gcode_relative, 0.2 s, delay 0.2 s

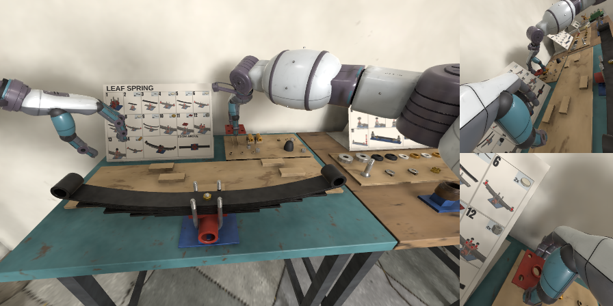R 982 -76 97, 0 1 -100, 100 1 0, 78, tips 21 7 153, 30 105 155, 6 106 155. L 719 298 169, 17 -20 -97, -63 73 -26, 57, tips 21 -19 153, 30 -97 155, 6 -96 155. Base. Head -4 31. Camera 271 -6 393, 85 -6 -52, -7 -100 0

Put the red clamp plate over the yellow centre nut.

T1 G91 G1 X-29.2 Y8.1 Z6.5 A0.0 B0.0 C0.0 S63.1
T2 G91 G1 X0.0 Y0.0 Z0.0 A0.0 B0.0 C0.0 S56.7
